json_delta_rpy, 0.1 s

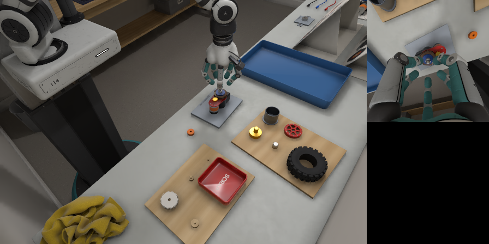R 507 347 135, 0 0 -100, -98 -19 0, 44, tips 0 -30 146, 29 -9 146, 17 24 146, -18 25 146, -29 -9 146. Camera 849 -212 680, -46 46 -76, 78 62 -9

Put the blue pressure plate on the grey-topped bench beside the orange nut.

{"arm": {"position": {"x": -0.5, "y": -0.6, "z": -7.0}, "grip": 0.24, "thumb": {"thumb_x": 0.0, "thumb_y": 2.9, "thumb_z": 0.6}, "index": {"index_x": -2.6, "index_y": 0.5, "index_z": 0.0}, "middle": {"middle_x": -1.5, "middle_y": -2.1, "middle_z": 0.0}, "ring": {"ring_x": 1.1, "ring_y": -2.0, "ring_z": 0.0}, "little": {"little_x": 2.9, "little_y": 0.4, "little_z": -0.1}}}
